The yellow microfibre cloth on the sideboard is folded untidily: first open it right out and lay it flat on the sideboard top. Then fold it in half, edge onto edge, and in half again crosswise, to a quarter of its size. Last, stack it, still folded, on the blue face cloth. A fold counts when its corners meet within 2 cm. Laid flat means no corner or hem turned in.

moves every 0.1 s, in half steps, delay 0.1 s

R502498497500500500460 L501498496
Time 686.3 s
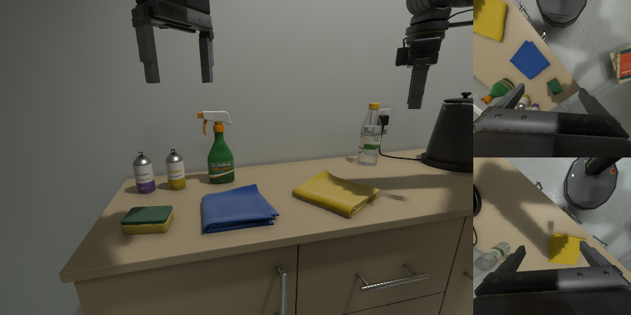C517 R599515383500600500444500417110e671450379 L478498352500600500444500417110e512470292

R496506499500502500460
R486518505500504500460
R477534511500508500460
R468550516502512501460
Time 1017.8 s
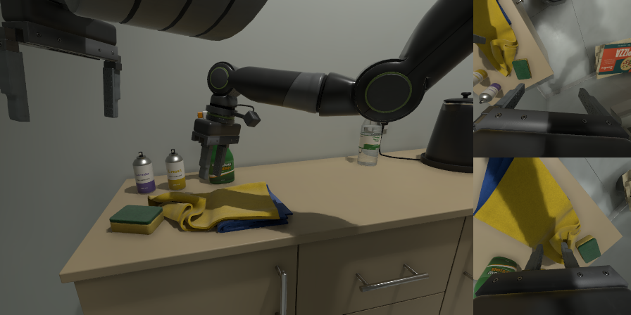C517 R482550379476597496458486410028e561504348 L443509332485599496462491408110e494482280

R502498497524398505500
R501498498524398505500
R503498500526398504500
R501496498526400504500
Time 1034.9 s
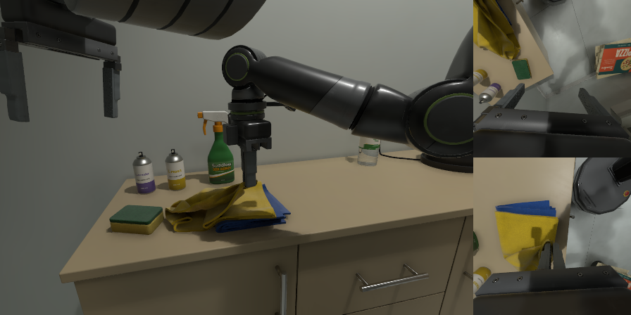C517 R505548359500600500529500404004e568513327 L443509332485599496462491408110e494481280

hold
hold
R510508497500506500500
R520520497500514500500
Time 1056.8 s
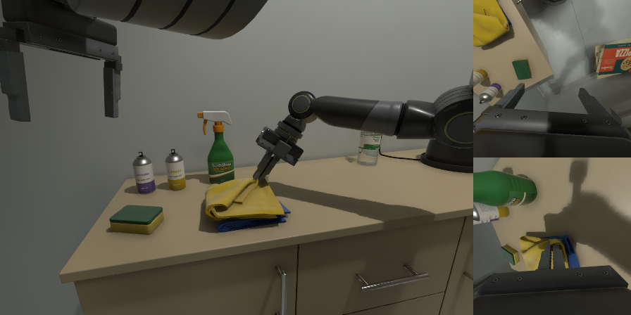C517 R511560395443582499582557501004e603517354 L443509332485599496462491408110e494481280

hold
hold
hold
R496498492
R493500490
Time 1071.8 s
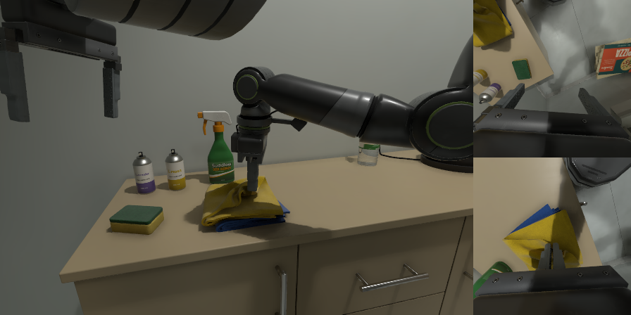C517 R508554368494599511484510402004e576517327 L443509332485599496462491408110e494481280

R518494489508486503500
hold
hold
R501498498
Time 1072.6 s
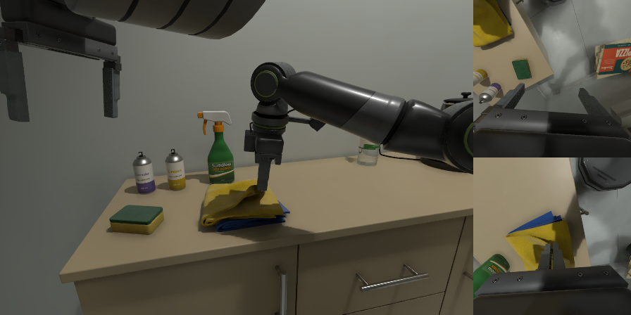C517 R512553366490598515493514401004e579519323 L443509332485599496462491408110e494481280

hold
hold
R500500497
hold
R501498498
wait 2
R511506495497494500500
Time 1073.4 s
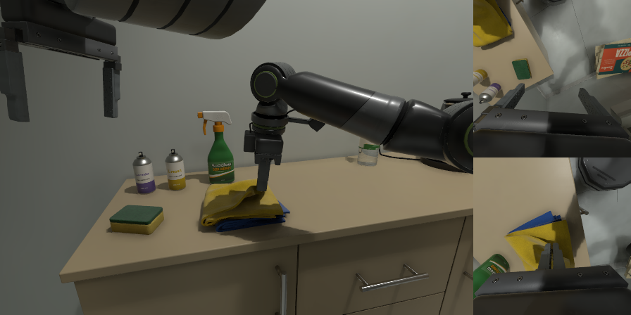C517 R511553366490598515493514401004e578518323 L443509332485599496462491408110e494481280

R520512493494488501500
R523518492494484501500
R523520492493484500500
R519518494492486497500
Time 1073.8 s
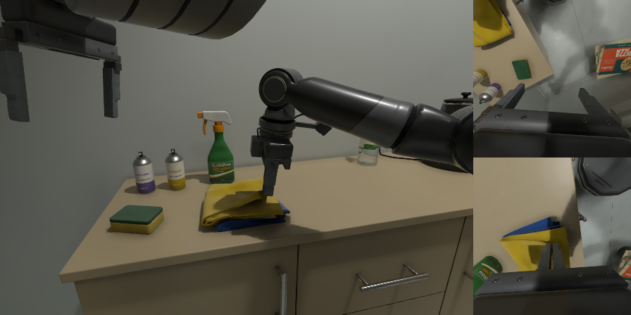C517 R516557365489599509504509401004e583520324 L443509332485599496462491408110e494481280

R514518495494492495500
R511518495494494495500
R511516495494494495500
R505510496
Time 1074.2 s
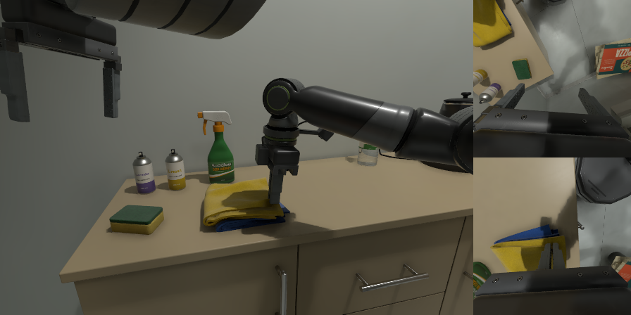C517 R518561364492600503510504401004e585521326 L443509332485599496462491408110e494481280

hold
hold
hold
R503498492494498498500
R502498487487498498500
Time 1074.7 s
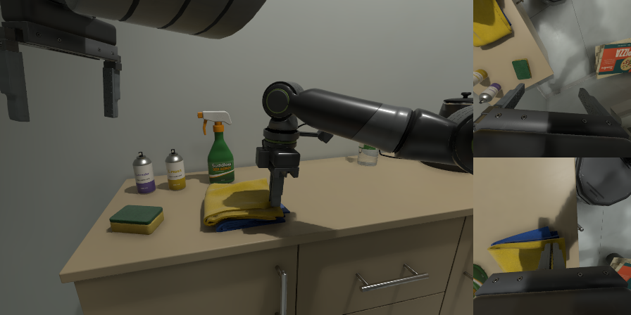C517 R518562364492600502510503401004e585520326 L443509332485599496462491408110e494481280

R502500487486496499500
R502500487488496499500
R501498491493498500500
hold
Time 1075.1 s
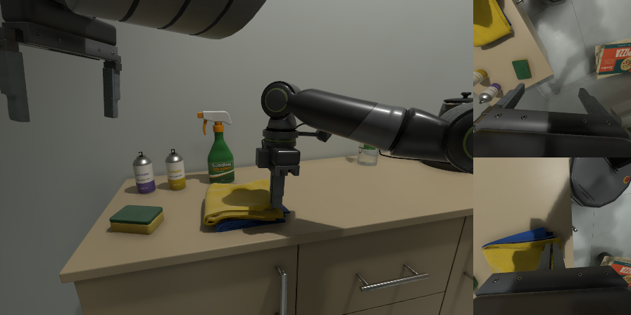C517 R518562362494600493512494401003e584520329 L443509332485599496462491408110e494481280

hold
R501500498500500500532
hold
hold
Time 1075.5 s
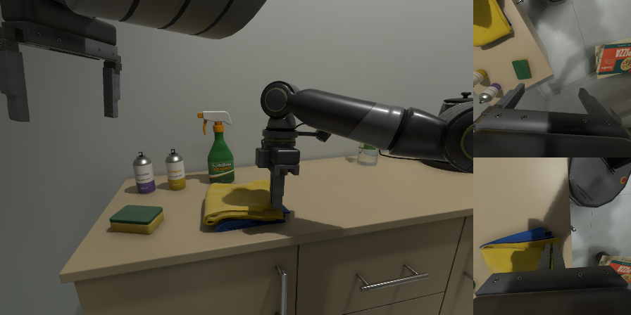C517 R518562362494599492512493401003e585520329 L443509332485599496462491408110e494481280

hold
hold
hold
hold
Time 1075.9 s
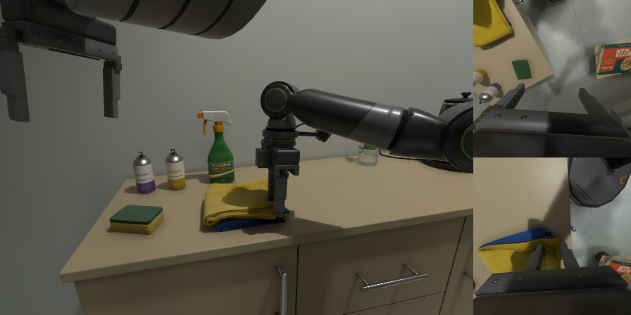C517 R518562362494599492513493401035e585520329 L443509332485599496462491408110e494481280

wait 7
R502482497
R502466497
R502458501500500503500
R499458504502500507500
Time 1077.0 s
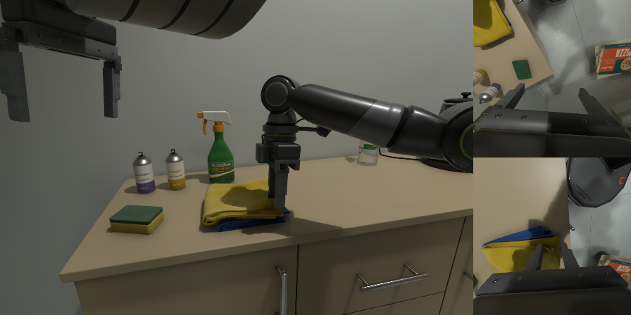C517 R518557362493599492513493401035e584520330 L443509332485599496462491408110e494481280

R493456512504502515500
R490458517506502522500
R493466517505502521500
R495476511504500515500
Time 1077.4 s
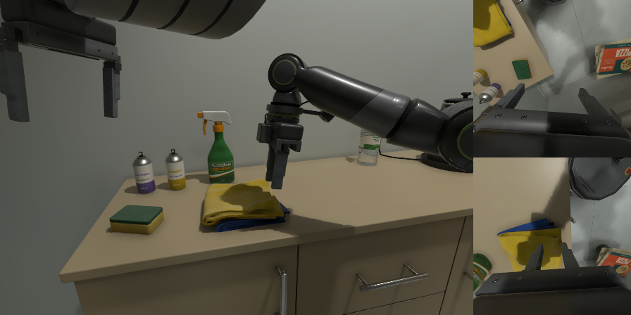C517 R517548365481598496512498401035e587520332 L443509332485599496462491408110e494481280

R498486506
R500494500
hold
hold
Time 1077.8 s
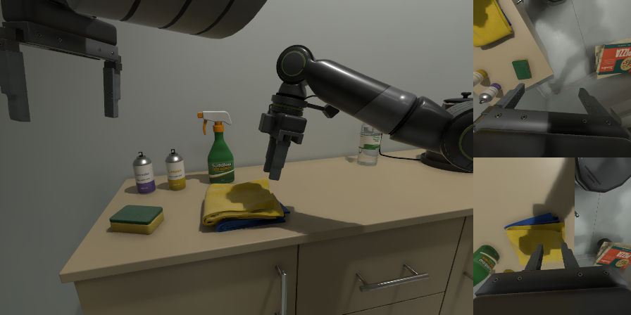C517 R516546366476597497512500401035e588521333 L443509332485599496462491408110e494481280

R502502494498506503524
R504504491495512506500
R508508486493518510500
R509510481491522513500
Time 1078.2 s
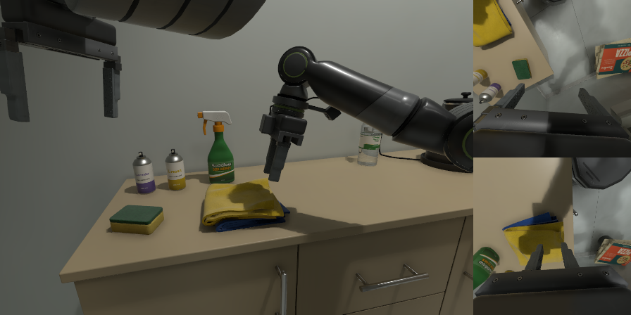C517 R516547365473596496506498400038e591522331 L443509332485599496462491408110e494481280

R508510479489524515500
R509512477489526515500
R509512477489528515500
R508512479489528515500
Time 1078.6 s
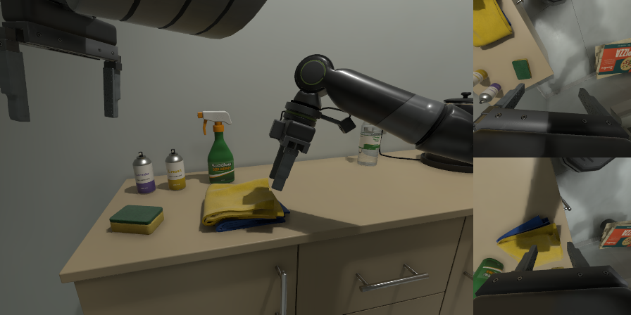C517 R518550361462592495487489401059e598524325 L443509332485599496462491408110e494481280

R507514480489526515500
R505518479489526515500
R507522480491528516500
R506526482495528516500
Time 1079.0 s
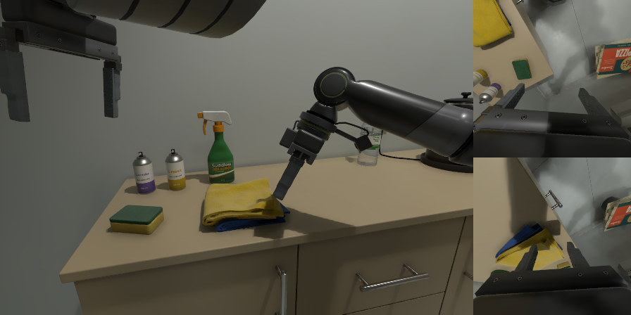C517 R519554357451587496469479407059e605525316 L443509332485599496462491408110e494481280

R505528484498526516500
R503528485498522513500
R503520490497518510500
R503512492499512509500
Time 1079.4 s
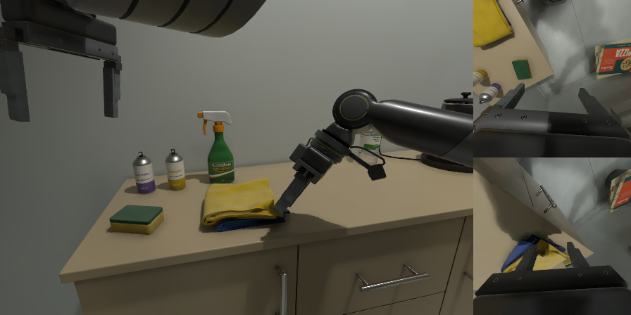C517 R520560353442581504455472415059e610524306 L443509332485599496462491408110e494481280

R502506494499506504500
R501502498
hold
hold
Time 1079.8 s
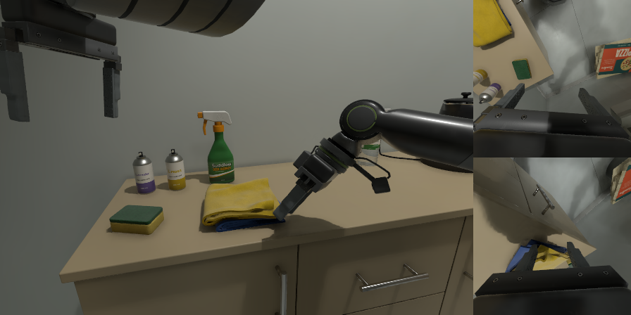C517 R520561353440580506452470418059e611524304 L443509332485599496462491408110e494481280

R500488503501494496466
R500476507501488491500
R496464512499484487500
R494458518500478483500
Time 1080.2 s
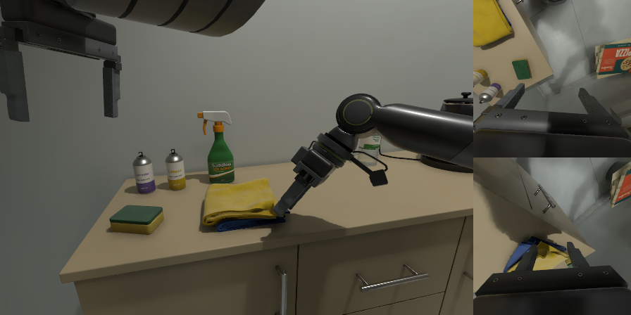C517 R520558354443582503456473415047e608525310 L443509332485599496462491408110e494481280

R486462529503476480500
R477470538506476478500
R470478545506476478500
R466484550508476479500
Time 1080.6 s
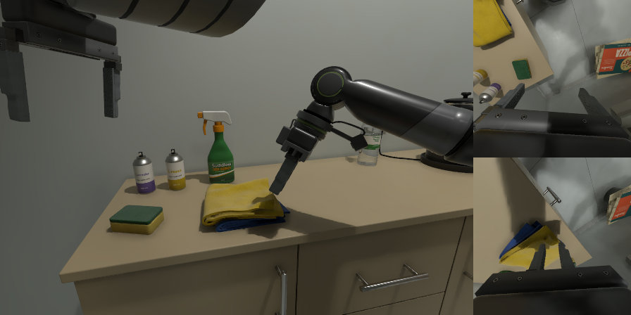C517 R516551362457590497468481407025e596523328 L443509332485599496462491408110e494481280

R465488551509476477500
R465492551509476477500
R466496550510478480500
R469500549509478481500
